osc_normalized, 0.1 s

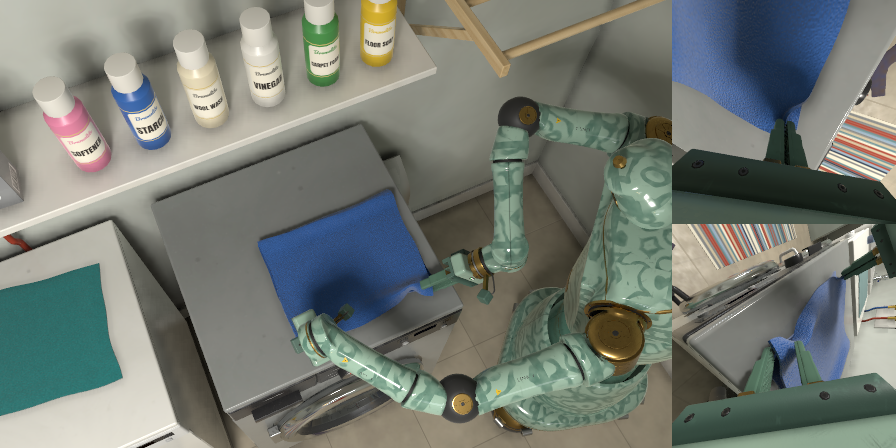R 478 171 877, 67 40 -63, 54 32 78, 30. L 698 391 888, 27 -19 -94, -70 63 -33, 3. Camera 458 750 2305, 18 -41 -90, -93 -36 -2

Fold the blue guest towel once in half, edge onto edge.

[0.000, 0.000, 0.000, -0.001, 0.004, 0.002, 1.00, 0.000, 0.000, 0.000, 0.000, 0.000, 0.000, 1.00]
